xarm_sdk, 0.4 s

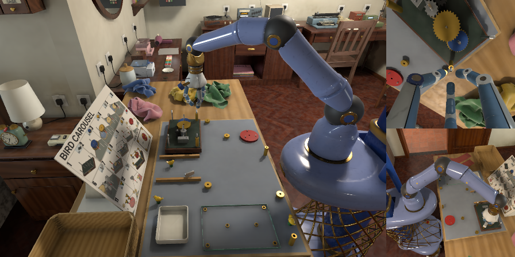R 540 -261 130, 0 0 -100, 29 -96 0, 24, tips 0 -20 147, 17 10 147, -18 10 147. Base. Camera 554 653 648, 0 -81 -58, -100 1 -3
arm.set_servo_cartesian([540.2, -261.0, 129.9, 179.9, 0.2, 17.1])
arm.set_gripper_position(142)
arm.move_thumb(0.0, -19.7, 146.7)
arm.move_index(16.9, 10.0, 146.9)
arm.move_middle(-17.6, 10.2, 147.1)
base.move(0.0, 0.0, 0.0)

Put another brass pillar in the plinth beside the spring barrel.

arm.set_servo_cartesian([540.2, -261.0, 129.7, 179.9, 0.2, 17.2])
arm.set_gripper_position(145)
arm.move_thumb(0.0, -19.4, 146.7)
arm.move_index(17.0, 10.0, 146.9)
arm.move_middle(-18.3, 10.6, 147.1)
base.move(0.0, -12.3, 0.0)
